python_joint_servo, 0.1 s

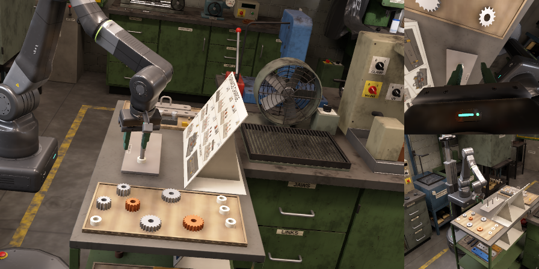R joints 22 32 82 13 78 43, 464 -178 125, -11 29 -95, -94 -35 0, 44. Torso joints 480. Base. Camera 540 -1416 737, 9 91 -41, 99 -3 13
arm.servo_j([0.386, 0.558, 1.438, 0.234, 1.364, 0.753])
arm.gripper.move(0.044)
torso.move(0.480)
base.move(0.000, 0.000, 0.000)

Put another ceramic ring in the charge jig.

arm.servo_j([0.413, 0.564, 1.438, 0.205, 1.349, 0.689])
